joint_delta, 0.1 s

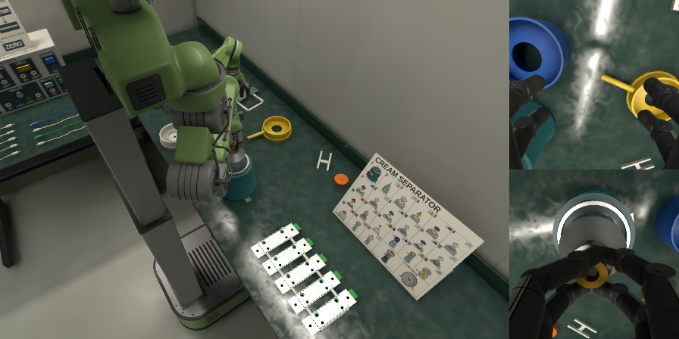R joints -49 -52 79 89 112 157 79, 255 3 1036, 0 0 -100, 14 99 0, 0, tips 21 3 140, 18 8 145, -18 5 144, -18 -11 146. L joints 8 -36 78 68 125 141 -52, 415 245 1001, -1 1 -100, 98 18 0, 94, tips 18 55 147, 18 -55 147, -18 -55 146, -18 55 146. Torso joints 837. Base. Camera -136 -773 1919, 34 54 -77, 83 -55 -2

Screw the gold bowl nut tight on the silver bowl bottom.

R500514480513480523749500t497511493i500467478m500471480r500538475 L500502492503505493505501t500500500m500500500r500501500 T504 B500500500
